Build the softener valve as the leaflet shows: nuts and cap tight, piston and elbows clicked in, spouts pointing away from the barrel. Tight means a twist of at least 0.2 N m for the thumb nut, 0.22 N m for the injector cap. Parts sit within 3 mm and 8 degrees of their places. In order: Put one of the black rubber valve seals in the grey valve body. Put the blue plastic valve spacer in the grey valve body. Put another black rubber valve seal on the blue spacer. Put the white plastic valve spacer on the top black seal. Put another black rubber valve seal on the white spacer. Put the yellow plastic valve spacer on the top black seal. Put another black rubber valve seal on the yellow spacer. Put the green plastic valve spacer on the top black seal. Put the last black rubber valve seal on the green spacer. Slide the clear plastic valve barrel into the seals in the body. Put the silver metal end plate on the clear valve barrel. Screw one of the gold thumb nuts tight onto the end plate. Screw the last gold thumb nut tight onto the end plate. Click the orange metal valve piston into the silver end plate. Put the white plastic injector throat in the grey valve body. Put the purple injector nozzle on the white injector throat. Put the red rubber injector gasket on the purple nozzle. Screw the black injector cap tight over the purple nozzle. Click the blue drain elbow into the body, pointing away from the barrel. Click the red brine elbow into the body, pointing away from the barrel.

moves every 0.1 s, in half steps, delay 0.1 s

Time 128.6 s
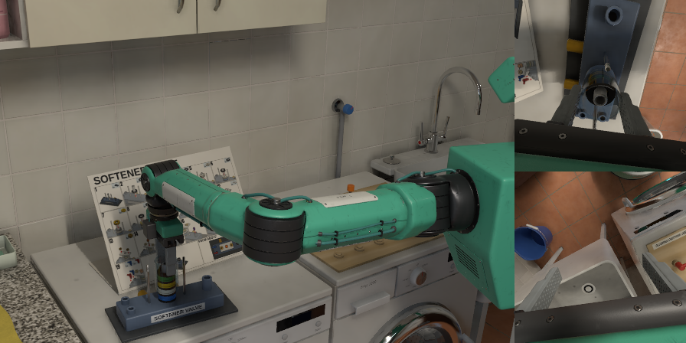C521 R705661691500600500403500475110e786636657 L451681574500600500546500411051e509619501

L503520500501500501521
hold
hold
hold
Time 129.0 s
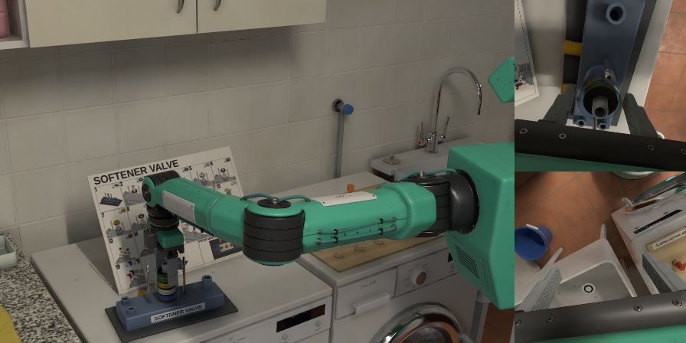C521 R705661691500600500403500475110e786636657 L451687574500600500546500411063e509619501

L501496499
L501484499
L506466500
L526448510e503500497
